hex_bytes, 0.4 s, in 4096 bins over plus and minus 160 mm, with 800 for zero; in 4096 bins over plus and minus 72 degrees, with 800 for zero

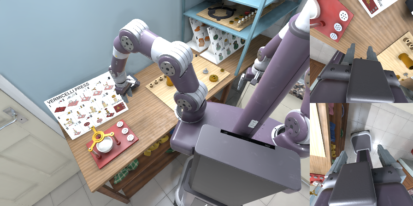R 427 704 585, 0 100 0, 91 0 -42, 94. L -249 736 615, 0 100 -1, 40 1 92, 38. Base. Camera 948, -9 79 60, 99 12 0

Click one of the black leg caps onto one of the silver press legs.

80980080380080080000074CAF67BD80080C8D3972800800800
